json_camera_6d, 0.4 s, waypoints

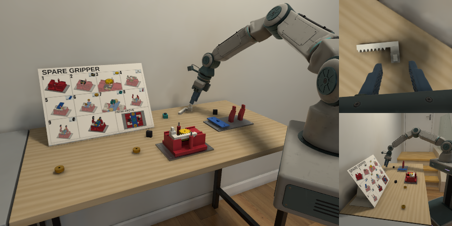R 128 -67 1206, -32 82 47, 45 -31 84, 44. Base. Camera 415, 1 -94 -34
{"arm": {"position": [0.128, -0.067, 1.206], "rotation": [-0.833, -0.481, 0.273, 0.451, -0.305, 0.839], "gripper": 0.044}, "base": [0.000, 0.000, 0.000]}

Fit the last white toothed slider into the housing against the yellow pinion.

{"arm": {"position": [0.112, -0.032, 1.227], "rotation": [-0.839, -0.475, 0.266, 0.444, -0.314, 0.839], "gripper": 0.044}, "base": [0.000, 0.000, 0.000]}
